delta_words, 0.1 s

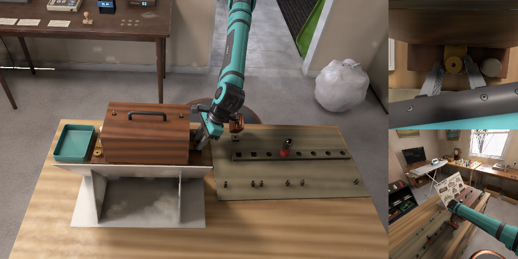R 64 910 807, -42 90 -12, -27 0 96, 37. Camera 954, 4 72 69, 100 -5 0

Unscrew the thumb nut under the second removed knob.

R left 1 near 2 cw 39
